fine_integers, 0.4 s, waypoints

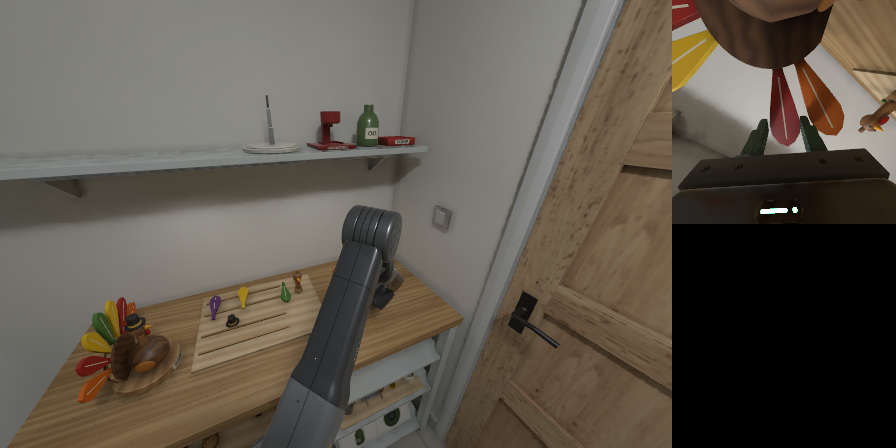R 624 -369 1036, 100 7 0, -6 73 -68, 45. Base. Camera -83 -37 1569, 84 -34 -42, -37 -93 0
62378,-36926,103631,-6342,14650,-5227,4476,0,0,0

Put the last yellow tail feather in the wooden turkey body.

60880,-37042,103682,-6331,14658,-5224,4475,14,16,-2
